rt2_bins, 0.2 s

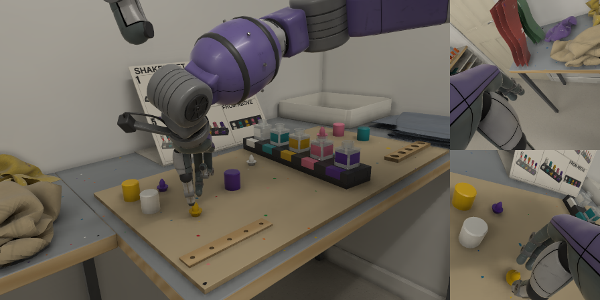R 567 -28 57, 0 0 -100, 38 -93 0, 22, tips 15 28 124, 23 65 125, 6 65 125, -10 40 66. L 430 329 331, 0 1 -100, -94 -34 0, 96, tips 15 12 123, 21 -106 124, 4 -106 125, -13 -107 122. Base. Camera 247 464 318, 43 -85 -30, -90 -44 -5

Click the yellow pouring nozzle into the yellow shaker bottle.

0 127 124 120 128 128 128 196 128 128 128 128 128 128 128 128 128 128 128 128 128 128 128 128 128 128 0 128 128 128 128 128 128 128 128 128 128 128 128 128 128 128
